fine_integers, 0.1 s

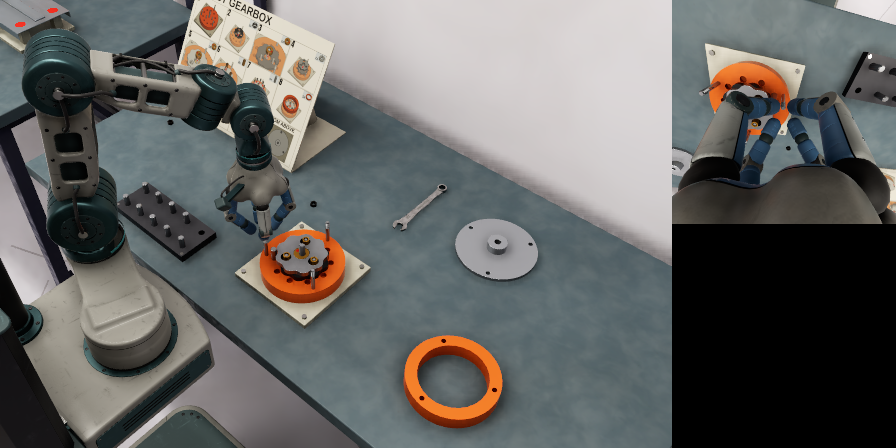R 363 -9 988, 0 0 -100, 55 84 0, 21, tips 0 -21 157, 19 0 157, 0 20 158, -20 0 157. Base. Camera -242 -740 1966, 52 46 -72, 67 -74 0
36297,-905,98815,8965,30067,-26,2144,0,-2054,15729,1941,0,15714,0,1990,15784,-1975,0,15729,0,0,0

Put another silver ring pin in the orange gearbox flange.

34237,3463,98008,9248,30058,43,2390,0,-2177,15731,2069,0,15716,0,2130,15786,-2134,0,15730,15,1,0
